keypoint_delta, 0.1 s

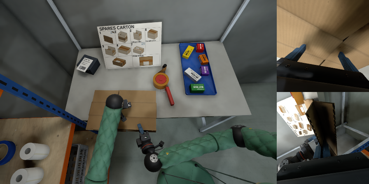R -41 801 166, -33 34 88, -2 93 -37, 3. L -161 815 291, -4 97 22, -98 1 -20, 109. Base. Camera 845, -5 90 44, 100 6 0

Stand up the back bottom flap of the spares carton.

R500505498501496501501488505 L496511498501504498510499499 B500500500
